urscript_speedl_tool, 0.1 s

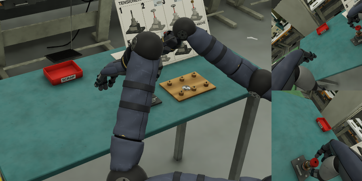R 65 736 1129, 0 100 -2, -90 1 43, 18, tips 15 24 125, 16 70 126, 6 44 74, -10 40 66, -22 39 60. L -22 624 865, 0 100 0, 67 0 -74, 96, tips 15 12 123, 21 -106 124, 4 -106 125, -13 -107 122, -28 -104 102. Base. Camera 852, 1 58 82, 100 -3 0

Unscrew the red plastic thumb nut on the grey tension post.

speedl(in_tool([0.005, 0.004, 0.001, -0.02, -0.03, 1.19]), a=5) # right
rq_move(208) # right
set_thumb([0.000, 0.000, 0.000]) # right
set_index([0.000, 0.000, 0.000]) # right
set_middle([0.000, 0.000, 0.000]) # right
set_ring([0.000, 0.000, 0.000]) # right
set_little([0.000, 0.000, 0.000]) # right
speedl(in_tool([0.000, 0.000, 0.000, 0.00, 0.00, 0.00]), a=5) # left
rq_move(0) # left
set_thumb([0.000, 0.000, 0.000]) # left
set_index([0.000, 0.000, 0.000]) # left
set_middle([0.000, 0.000, 0.000]) # left
set_ring([0.000, 0.000, 0.000]) # left
set_little([0.000, 0.000, 0.000]) # left
set_base([0.000, 0.000, 0.00])
